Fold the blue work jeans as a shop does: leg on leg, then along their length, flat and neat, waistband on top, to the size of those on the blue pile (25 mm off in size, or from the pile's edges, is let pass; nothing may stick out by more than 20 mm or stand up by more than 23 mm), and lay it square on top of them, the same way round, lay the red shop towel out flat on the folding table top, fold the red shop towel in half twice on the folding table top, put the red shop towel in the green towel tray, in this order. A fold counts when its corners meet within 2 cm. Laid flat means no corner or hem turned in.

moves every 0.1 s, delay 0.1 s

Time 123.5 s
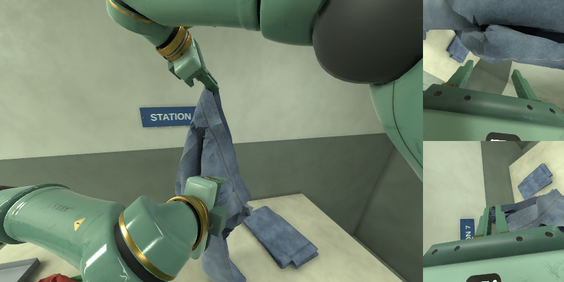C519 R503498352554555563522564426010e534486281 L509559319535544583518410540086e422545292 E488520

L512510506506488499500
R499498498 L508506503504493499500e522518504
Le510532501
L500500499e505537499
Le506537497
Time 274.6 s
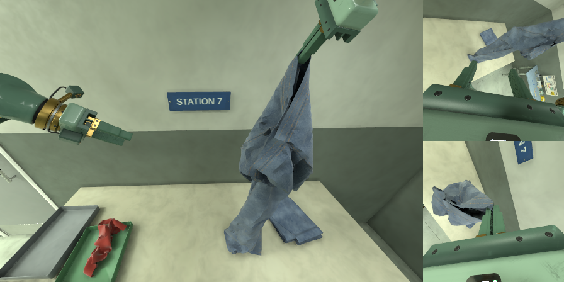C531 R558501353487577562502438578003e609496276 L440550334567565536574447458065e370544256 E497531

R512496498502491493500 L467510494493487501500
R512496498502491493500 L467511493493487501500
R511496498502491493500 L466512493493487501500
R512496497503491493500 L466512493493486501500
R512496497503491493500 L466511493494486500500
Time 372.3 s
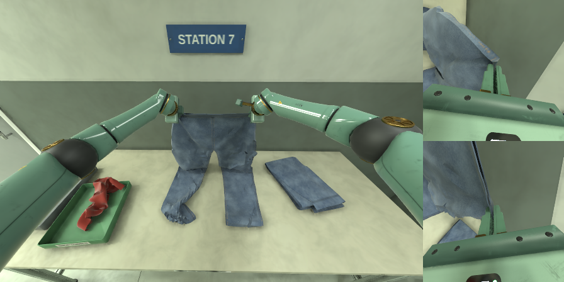C536 R550578412500561580500420561004e586541307 L460578413502561579501421561004e424555305 E500537

hold
hold
hold
R504501499
hold
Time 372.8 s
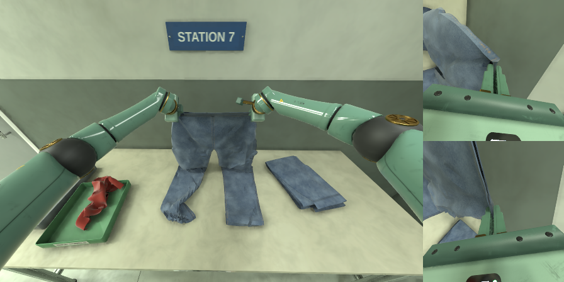C536 R550577412500561580500420561004e586540307 L460577413503561579501421561004e424554306 E500537

hold
hold
hold
hold
hold
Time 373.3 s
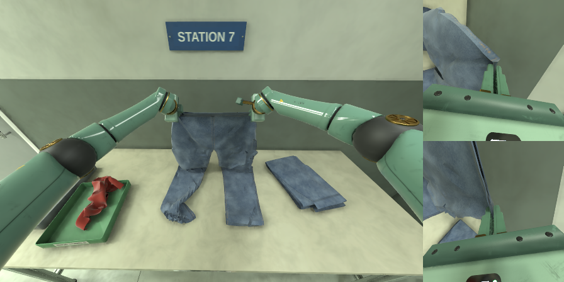C536 R550577412500561580500420561004e586540306 L460577413503561579501421561004e424554305 E500537

hold
hold
hold
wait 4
B496497500
B491493500
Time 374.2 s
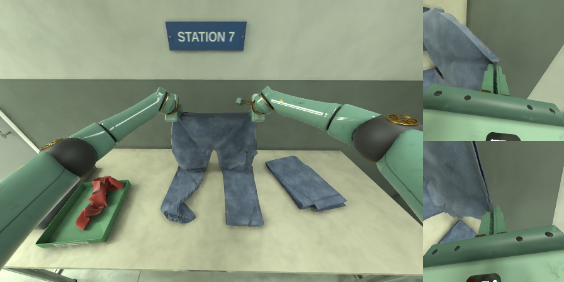C536 R550578412500561579500421561004e587540306 L460577413503561579501421561004e424554305 E500537

L497499497 B487488500
B482484500
B477480500
B474476499
B470472499
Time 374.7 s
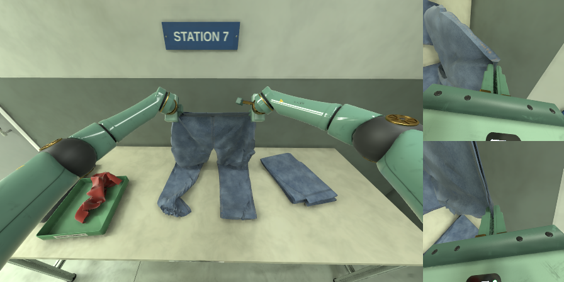C536 R550578412500561579500421561004e587540306 L460577413503561579501421561004e424554305 E500537

B467470499
B464468499
B462466500
B460464500
B460464499
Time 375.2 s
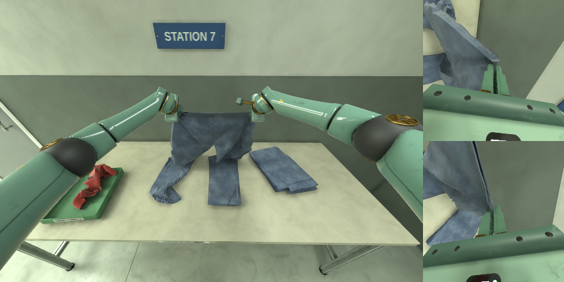C536 R550578412500561580500420561004e587540306 L460577413503561579501421561004e424554305 E500537

B460464499
B460464499
B461465499
B464468499
B466470500
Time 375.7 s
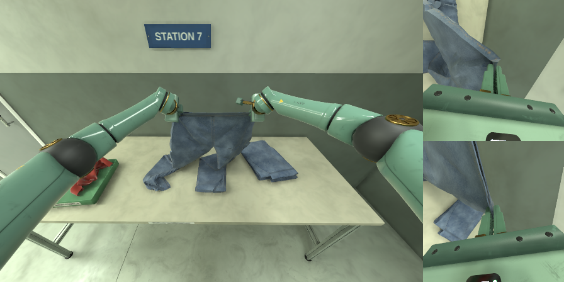C536 R550577412500561580500420561004e586540307 L460577413502561579501421561004e424554306 E500537

B469472500
B472475500
B477479499
B481483499
B486488500
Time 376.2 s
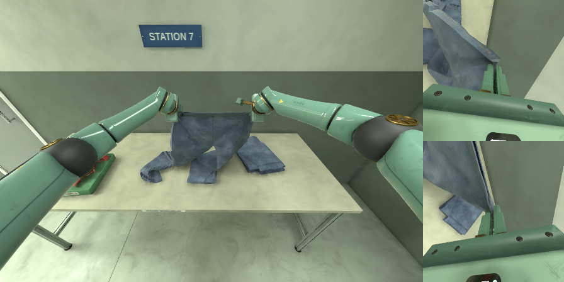C536 R550577412500561580500420561004e586540307 L460577413502561579501421561004e423554306 E500537

B491492500
hold
hold
hold
hold
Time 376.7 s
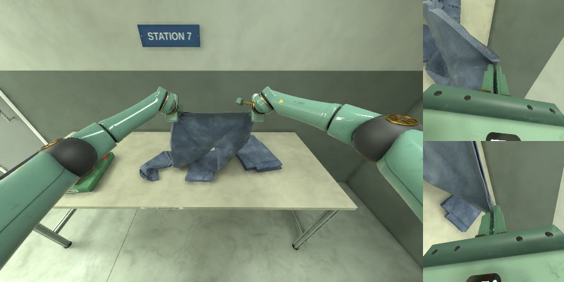C536 R550578412500561579500421561004e586540306 L460577413503561579501421561004e424554305 E500537

hold
hold
hold
hold
R500499499500500500500 L500498499501500500500
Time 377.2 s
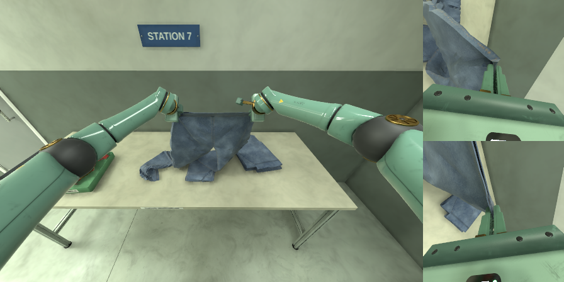C536 R550578412500561579500421561004e586540306 L460577413503561579501421561004e424554305 E500537

hold
hold
hold
hold
R501501499 L498502499
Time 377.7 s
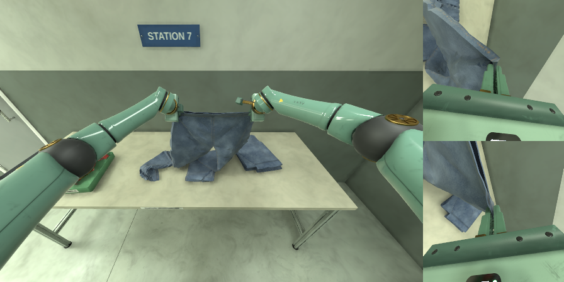C536 R550577412500561579500421561004e586540306 L460576413503560580501420560004e424554305 E500537

R501505499e501506500 L498506498e501506501
R502512499e502512501 L498512498e500514502
R502518499e503518501 L499518499e500521502
R502523500e503522501 L499523500499499501500e500524502
R502526500e503524502 L499527499e500527502
